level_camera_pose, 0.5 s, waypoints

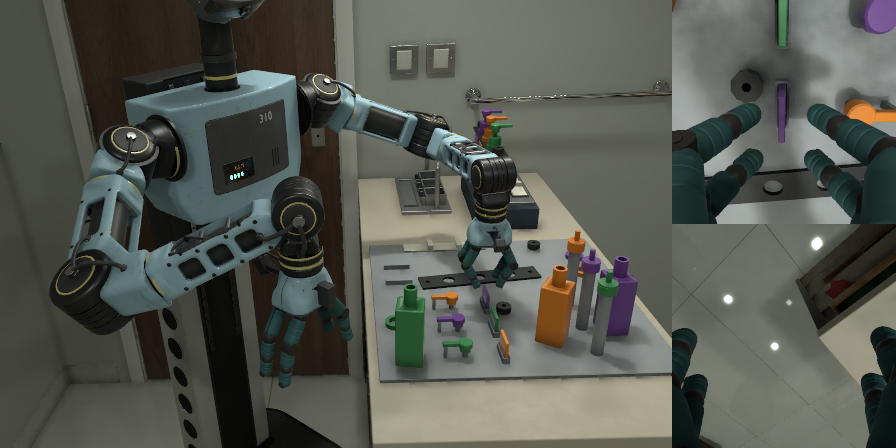R -63 533 717, 0 100 0, 65 0 76, 112, tips 19 -66 131, 19 66 131, -19 66 131, -19 -66 131. L 277 638 1079, 0 100 0, -100 0 1, 30, tips 19 23 131, 19 -23 131, -19 -23 131, -19 23 131. Base. Camera 720, -2 43 90, 100 4 0
R484633429500600500565500576112t500500500i500500500m500500500r500500500 L569660520500600500400500501030t500500500i500500500m500500500r500500500 B500500500

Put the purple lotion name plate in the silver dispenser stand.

L569666519500600500400500501030t500500499i500499499m500499499r500501499
